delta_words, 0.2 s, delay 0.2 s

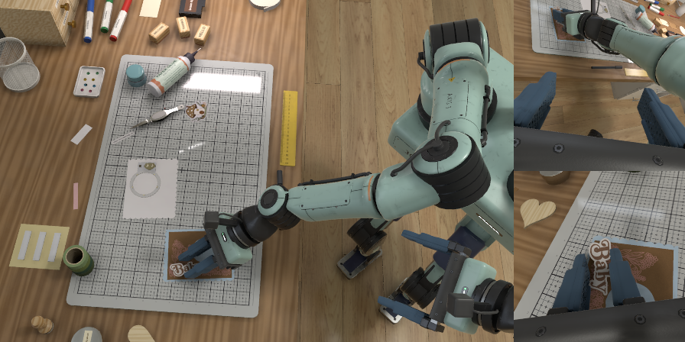R -103 989 295, -75 58 -30, -37 0 93, 25. L 235 761 221, -66 56 50, 36 -35 87, 94. Camera 1771, 2 89 45, 100 -3 0

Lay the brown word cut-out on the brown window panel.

R left 1 down 5 near 1 cw 1 open 14 L up 1
